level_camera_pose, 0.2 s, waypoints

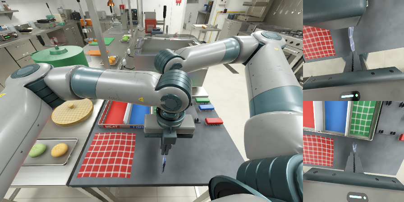R 49 401 322, 0 100 0, 100 0 -2, 2. L 46 402 194, 0 100 0, 100 0 -2, 2. Base. Camera 549, 0 66 75, 100 0 0
R512600330500600500600500498002 L511600299500600500600500498002 B500500500

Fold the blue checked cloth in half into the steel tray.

R512598331500600500600500498000 L511598299500600500600500498000
